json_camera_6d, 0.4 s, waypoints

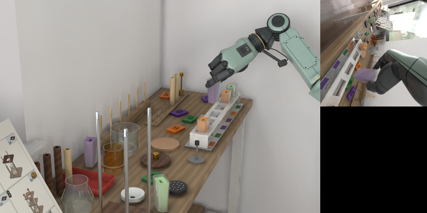R 174 -79 1701, -59 54 60, -58 23 -78, 24, tips 20 27 149, 20 86 149, 8 54 78, -13 51 69. Base. Camera 681, 1 -94 -35
{"arm": {"position": [0.174, -0.079, 1.701], "rotation": [0.558, 0.811, -0.178, -0.583, 0.231, -0.779], "gripper": 0.024, "thumb": [0.020, 0.027, 0.149], "index": [0.020, 0.086, 0.149], "middle": [0.008, 0.054, 0.078], "ring": [-0.013, 0.051, 0.069]}, "base": [0.000, 0.000, 0.000]}

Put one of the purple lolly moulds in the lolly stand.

{"arm": {"position": [0.181, -0.073, 1.687], "rotation": [0.608, 0.793, -0.036, -0.431, 0.291, -0.854], "gripper": 0.010, "thumb": [0.020, 0.031, 0.148], "index": [0.021, 0.082, 0.149], "middle": [0.008, 0.053, 0.078], "ring": [-0.013, 0.051, 0.069]}, "base": [0.000, 0.000, 0.000]}
